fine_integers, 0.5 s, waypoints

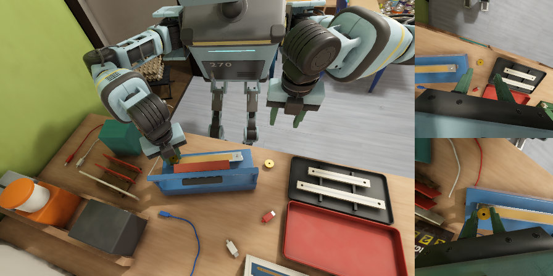R 585 -150 107, 0 0 -100, -54 84 0, 27. L 499 165 203, 0 0 -100, 9 100 0, 48. Camera 841 56 624, -54 -17 -82, -14 98 -11
58504,-14969,10716,8835,-30126,59,2690,49927,16510,20273,-1359,-31346,35,4790

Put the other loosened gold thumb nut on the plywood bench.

58212,-14909,12580,8833,-30155,27,1707,49918,16522,20282,-1357,-31347,36,4790
